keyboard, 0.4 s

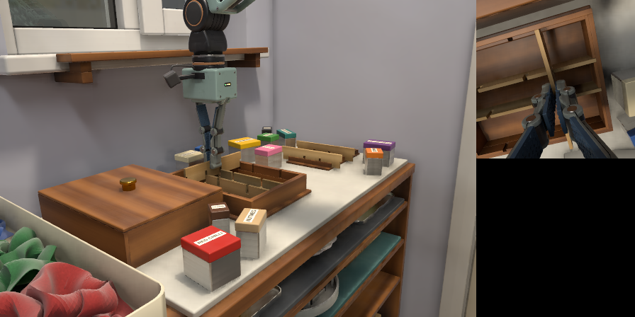R -60 217 778, -1 100 -1, -77 0 64, 4. Camera 1080, -1 27 96, 100 3 0

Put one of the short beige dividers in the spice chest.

> d1 f7 w1 x4
